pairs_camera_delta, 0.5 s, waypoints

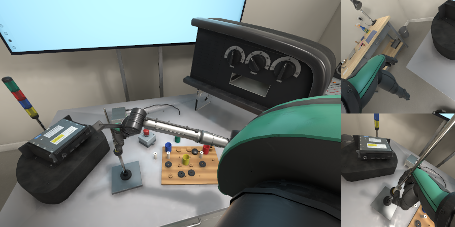R -221 130 618, -28 84 46, -47 -54 70, 9, tips 18 30 106, 18 62 108, 6 45 64, -10 42 57, -22 41 52. L -509 331 334, 0 79 61, 97 14 -18, 96, tips 15 12 123, 21 -106 124, 4 -106 125, -13 -107 122, -28 -104 102. Base. Head -42 38. Camera 1486, 0 -79 -62

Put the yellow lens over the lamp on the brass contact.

R: position x=+0 y=+0 z=+0 grip=+13 thumb thumb_x=-1 thumb_y=-8 thumb_z=+0 index index_x=-1 index_y=+11 index_z=-1 middle middle_x=+0 middle_y=-1 middle_z=+8 ring ring_x=+0 ring_y=-2 ring_z=+7 little little_x=+0 little_y=-1 little_z=+4 | L: position x=+0 y=+0 z=+0 | base forward=+0 left=+0 turn_left=+0.0
